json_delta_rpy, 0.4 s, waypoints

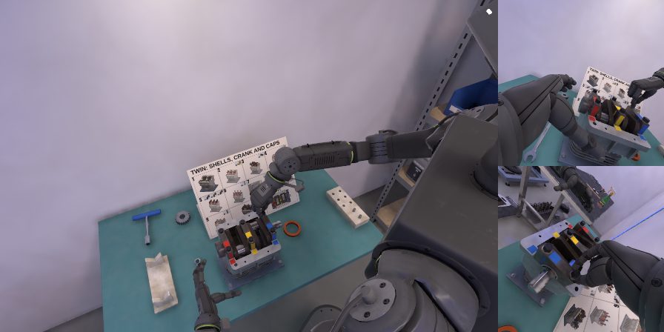R 464 -32 226, 0 0 -100, 30 96 0, 0, tips 4 33 104, 22 48 105, 5 38 59, -9 35 52, -18 34 47. L 416 206 227, 13 -92 -36, -98 -7 -20, 81, tips 12 25 95, 18 -104 95, 3 -104 96, -10 -104 93, -24 -101 75. Base. Camera 138 363 976, 48 -50 -72, -75 -66 -4

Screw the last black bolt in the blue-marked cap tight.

{"right": {"position": {"x": 0.2, "y": -0.5, "z": -0.1}, "thumb": {"thumb_x": 9.5, "thumb_y": 6.1, "thumb_z": -2.1}, "index": {"index_x": -5.6, "index_y": -7.5, "index_z": -3.1}, "middle": {"middle_x": 0.0, "middle_y": -0.1, "middle_z": -0.9}, "ring": {"ring_x": 0.0, "ring_y": 0.5, "ring_z": -0.4}, "little": {"little_x": 0.2, "little_y": 0.0, "little_z": 0.1}}, "left": {"position": {"x": 0.2, "y": -0.1, "z": -0.1}, "thumb": {"thumb_x": 0.5, "thumb_y": 0.8, "thumb_z": -0.9}, "index": {"index_x": -0.1, "index_y": -0.3, "index_z": -0.4}, "middle": {"middle_x": 0.1, "middle_y": -0.8, "middle_z": 0.1}, "little": {"little_x": 0.0, "little_y": 0.4, "little_z": 0.6}}}
